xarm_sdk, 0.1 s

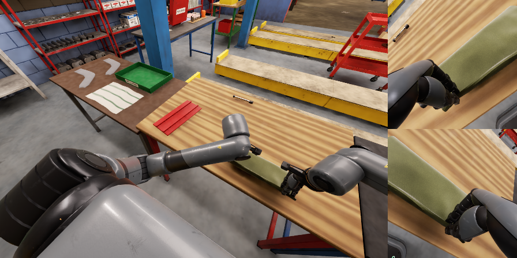R 437 -159 77, -34 3 -94, 94 -8 -34, 0, tips 16 38 124, 24 52 125, 6 50 125, -13 47 121. L 454 63 78, -34 3 -94, -94 8 34, 0, tips 16 -40 125, 24 -55 126, 6 -51 125, -14 -43 56. Base. Camera 116 40 621, 55 34 -76, 52 -85 0
right.set_servo_cartesian([436.8, -158.7, 76.6, -159.9, 0.2, 85.0])
right.set_gripper_position(0)
right.move_thumb(16.2, 38.4, 124.1)
right.move_index(23.9, 51.8, 125.3)
right.move_middle(5.6, 50.4, 125.0)
right.move_ring(-12.6, 47.3, 121.2)
left.set_servo_cartesian([454.4, 63.2, 77.8, 160.0, 0.2, -94.9])
left.set_gripper_position(0)
left.move_thumb(16.5, -40.4, 124.7)
left.move_index(24.1, -54.6, 125.7)
left.move_middle(5.6, -51.5, 124.9)
left.move_ring(-13.6, -42.8, 56.1)
base.move(0.0, 0.0, 0.0)

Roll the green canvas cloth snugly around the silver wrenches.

right.set_servo_cartesian([436.1, -159.3, 76.4, -159.9, 0.2, 85.0])
right.move_thumb(19.3, 63.7, 113.3)
right.move_index(22.9, 36.3, 118.9)
right.move_middle(5.6, 42.4, 121.0)
right.move_ring(-13.1, 47.9, 121.1)
left.set_servo_cartesian([453.1, 63.5, 77.6, 159.9, 0.3, -95.0])
left.move_thumb(20.3, -68.7, 112.9)
left.move_index(23.1, -39.9, 119.6)
left.move_middle(5.6, -39.4, 118.6)
left.move_ring(-13.4, -42.6, 56.2)
